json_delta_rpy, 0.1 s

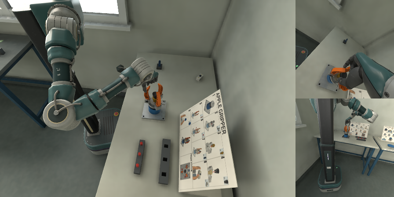R 374 -278 1028, 0 -6 -100, 45 89 -5, 21, tips 15 21 125, 15 71 125, 7 43 67, -10 42 60, -22 41 54. Base. Camera 269 -827 1653, 12 60 -79, 98 -21 -1

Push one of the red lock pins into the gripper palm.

{"arm": {"position": {"x": -6.6, "y": -20.6, "z": 1.5}, "rotation": {"roll": -2.5, "pitch": -2.3, "yaw": -4.6}, "grip": 0.23, "middle": {"middle_x": -1.0, "middle_y": 0.0, "middle_z": 2.0}, "little": {"little_x": 1.2, "little_y": -1.5, "little_z": 1.5}}}
